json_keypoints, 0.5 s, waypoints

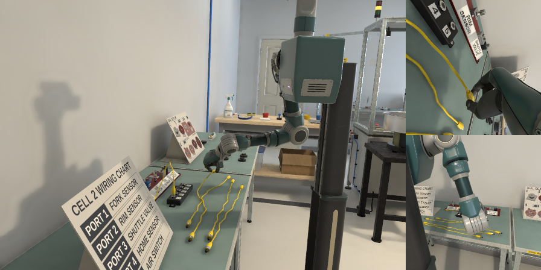R 325 -333 73, -26 -55 -79, 91 -41 -1, 1, tips 15 37 123, 16 61 124, 6 45 62, -10 42 56, -22 42 51. Base. Camera 459 1193 535, -5 -98 -18, -100 4 3
{"arm": {"points": [356.0, -266.4, 168.3, 315.1, -328.6, 73.5, 334.6, -337.4, 73.3], "thumb": [15.1, 36.5, 123.3], "index": [15.6, 60.8, 124.5], "middle": [6.2, 45.1, 62.5], "ring": [-10.5, 42.3, 56.2], "little": [-21.7, 41.6, 51.2]}, "base": [0.0, 0.0, 0.000]}

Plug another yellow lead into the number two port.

{"arm": {"points": [369.5, -184.5, 236.5, 356.1, -195.6, 117.4, 375.5, -200.3, 117.3], "thumb": [18.2, 62.6, 112.3], "index": [20.6, 35.6, 113.5], "middle": [6.1, 44.7, 63.0], "ring": [-10.5, 42.3, 56.0], "little": [-21.0, 40.8, 52.0]}, "base": [-0.1, 0.0, 0.000]}
